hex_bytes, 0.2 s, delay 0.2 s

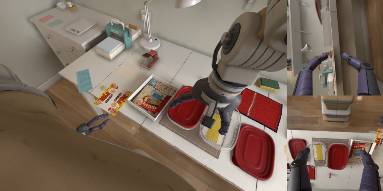R 151 337 150, 0 100 0, -84 0 55, 126, tips 0 -74 146, 0 74 147. L -196 628 269, 81 12 58, -9 99 -7, 36, tips 0 27 146, 0 -26 146. Camera 1388, 0 83 55, 100 0 0

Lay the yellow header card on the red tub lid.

8008008008008008000008008008008008008007E47F18B8800800800B70800800800800800800
